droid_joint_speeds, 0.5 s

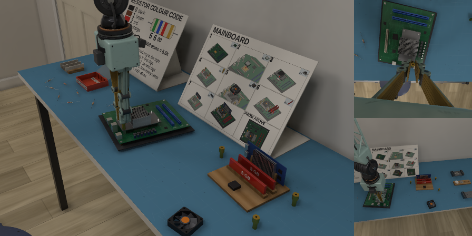R joints 30 44 132 1 4 -23, 516 -286 91, 1 0 -100, -15 -99 0, 13. Torso joints 232. Camera 75 -1125 632, 52 68 -51, 79 -61 0

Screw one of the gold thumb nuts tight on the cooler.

[0.00, 0.00, -0.01, 0.01, 0.01, 0.55, 1.00, 0.000]
